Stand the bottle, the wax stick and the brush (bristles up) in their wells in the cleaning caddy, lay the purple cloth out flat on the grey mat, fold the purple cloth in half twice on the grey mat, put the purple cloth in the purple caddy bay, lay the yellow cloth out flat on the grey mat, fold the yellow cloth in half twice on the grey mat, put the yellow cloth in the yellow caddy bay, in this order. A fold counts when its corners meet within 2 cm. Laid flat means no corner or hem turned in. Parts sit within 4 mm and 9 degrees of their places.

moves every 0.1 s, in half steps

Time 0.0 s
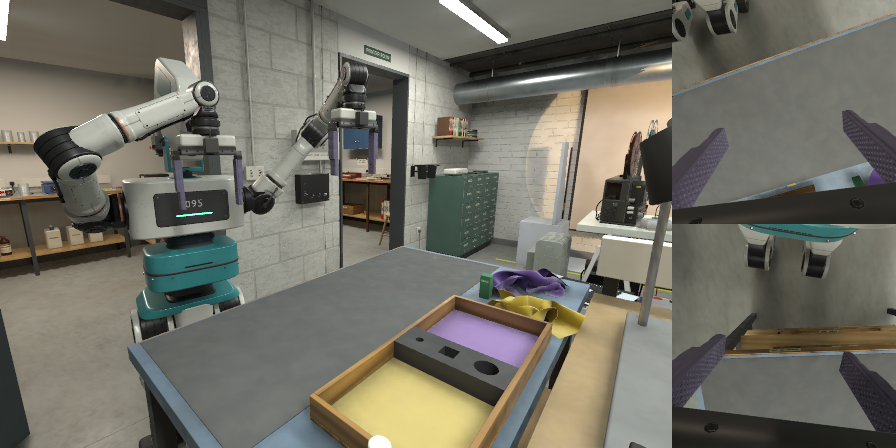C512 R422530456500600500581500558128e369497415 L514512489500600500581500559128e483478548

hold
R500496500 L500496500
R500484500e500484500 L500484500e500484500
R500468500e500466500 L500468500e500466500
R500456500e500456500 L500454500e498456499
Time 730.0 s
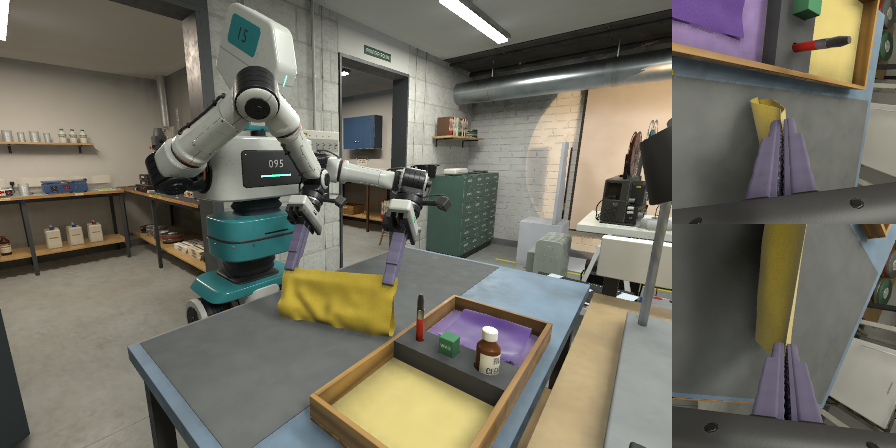C512 R473566435479577439469436430002e462469422 L528566411470577443469436430002e560521523

R502502504 L503502503
R504506508504500498500 L505506507504500498500
R506512512507500498500 L507510513507500498500
R506516518508502496500 L509514518508500496500
R509518523511502496500 L511518522509500495500
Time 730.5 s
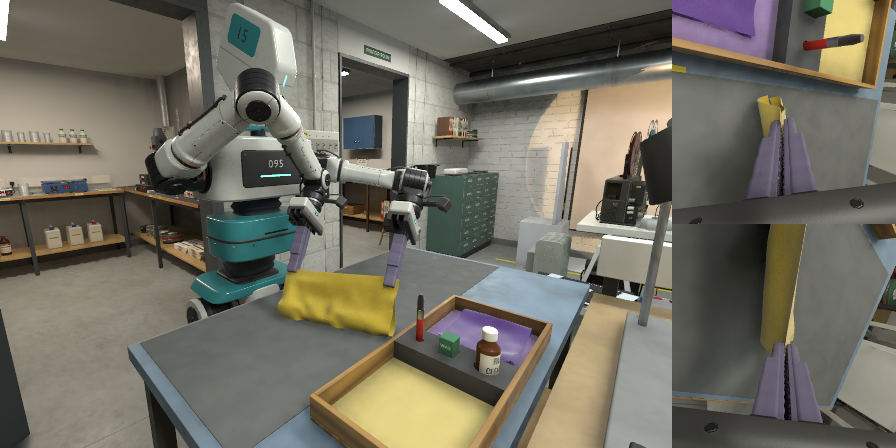C512 R475569438480580443468440427002e463470422 L529568413471580447468440427002e560521524

R511518524512500494500 L512520523511500493500
R511520524512500494500 L511522524512500494500
R509522523512500494500 L509522523512500494500e503488500
R509522520512500494500 L511524522512500494500
R508522519515500494500 L509524520513500493500
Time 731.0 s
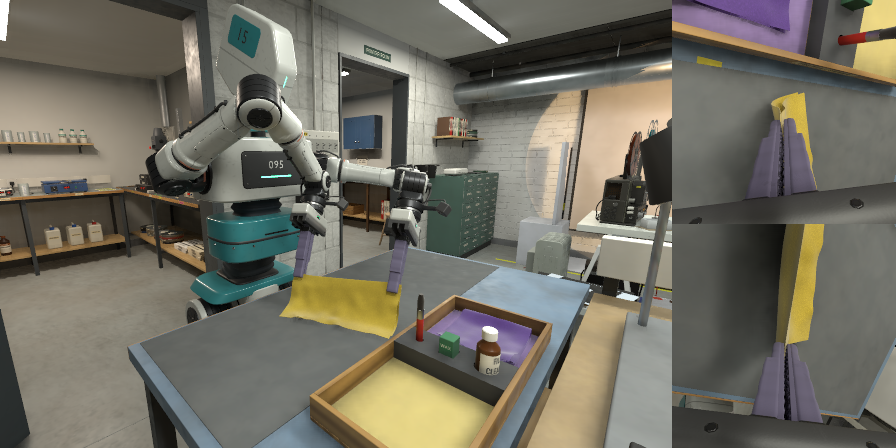C512 R478574445485586452465450421002e463473420 L532574420476586456465450421002e560519524

R508522519515500494500 L509524520513500493500
R508524519514500496500 L508522519513500493500
R506524518512500494500 L509522518515500494500
R506522515513500493500 L509522515512498494500
R504520514512500494500 L507520513512500494500
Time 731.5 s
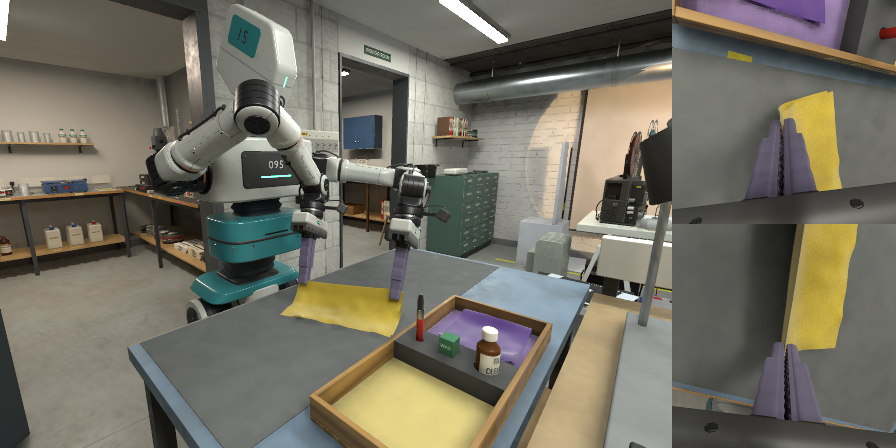C512 R480581449490592463463462415002e463476416 L535580425481592467463462415002e560518522

R504520514511500496500 L507520511512500494500
R506522512511500496500 L506520508509500495500
R502520510511500496500 L505520507509500495500
R502516507510500498500 L502516507508500496500
R501514506507502498500 L503512505505500497500
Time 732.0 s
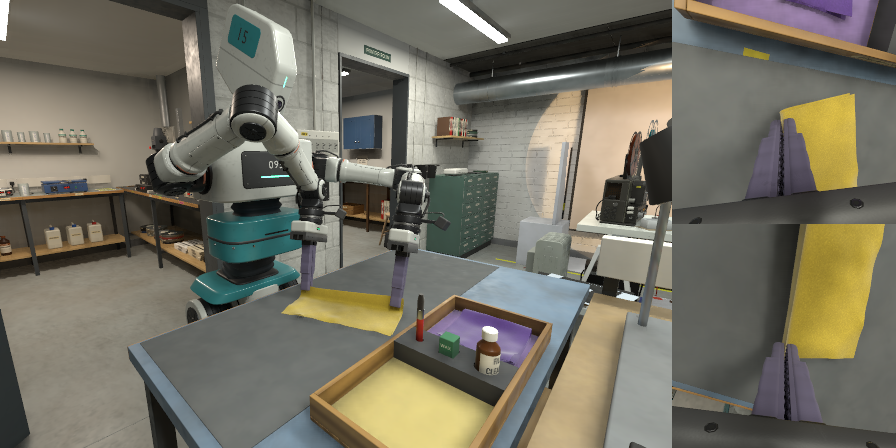C512 R481586452493596472462471412002e463479413 L536585427484596476461471413002e559519518

R502510504 L503508505
R500506503503500500500 L502506504501500498500
L502502501501500498500
hold
R500500500500500500500
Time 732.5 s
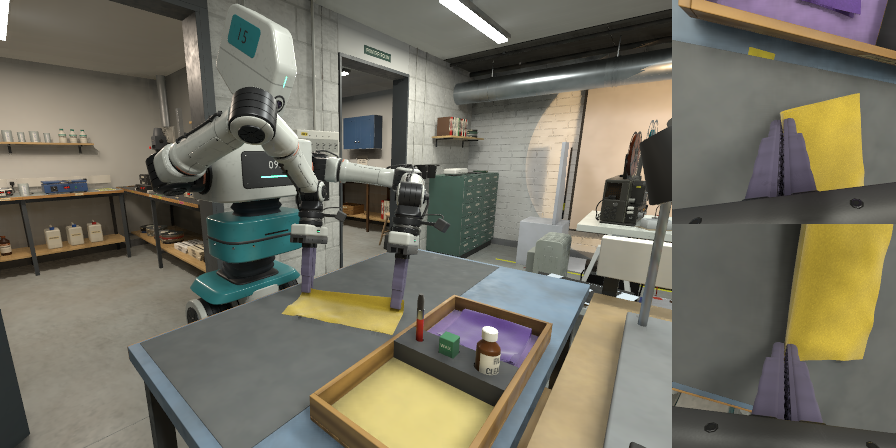C512 R481587453494597474461474412002e463480412 L536587428486597478460474412002e559519517

hold
R500498500 L500498500
R500494500503500500500 L500494500503500500500
R500488503504500498500 L500488503504500498500
R502478507508500496500 L502478504508500496500
R504470508511500496500 L502470507509500495500
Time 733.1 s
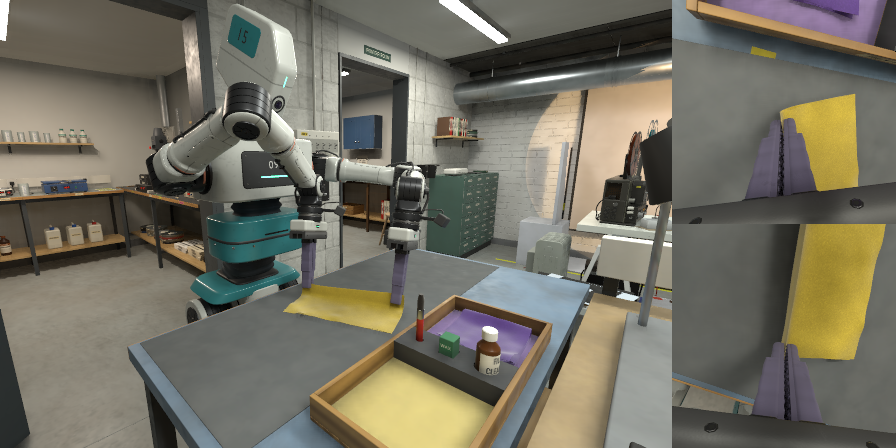C512 R482584454496597478461478411002e460479410 L536584429487597481460478411002e559517516

R506464508511500496500 L505462507512500494500
R505460509512500494500 L505460509515500494500
R505458509515500494500 L507458511515500494500e493464474
R506460512515500494500 L508460512515500491500
R509464518516500493500 L511464514516500493500
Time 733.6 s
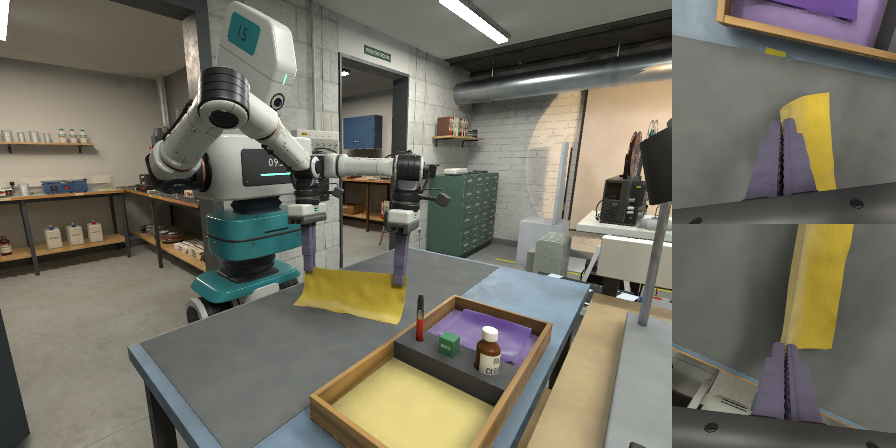C512 R484572457502600492460493409002e452474402 L538572432494600495459493409002e557508510

R515466523519500492500 L515466520519500492500
R518466525521500494500 L517464524520500491500
R519468528522500492500 L517466529522500489500
R520468529522500489500 L520468532522500489500
R520466529522502489500 L520468532522500489500e488468483
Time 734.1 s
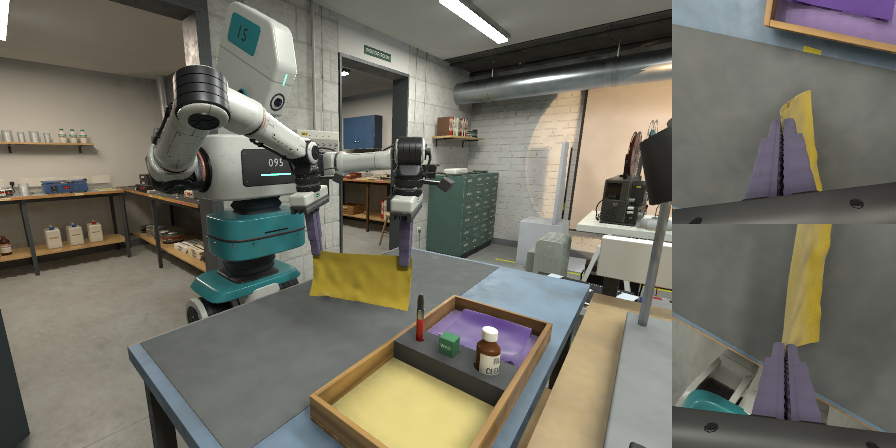C512 R489563464511599511460515410002e446475395 L543563439503599515460515410002e555501504

R519466531523500491500 L519468531523500491500e484456479
R519468531522500492500 L519468528522500489500e482454480
R518472525519500492500 L517472524518500491500e484458482
R513480519515500494500 L513480519515500494500e486466486
R508486512509500495500 L510486513511500496500
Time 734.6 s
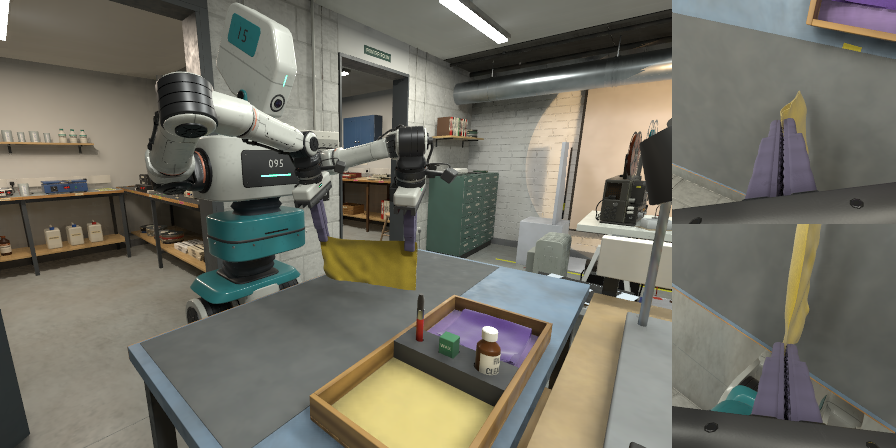C512 R493555471518594528461533414002e441478390 L547556446510594532461533414002e551490500

R505492507505500497500 L505492507505500497500e493484497
R500498503
hold
L500500500
hold
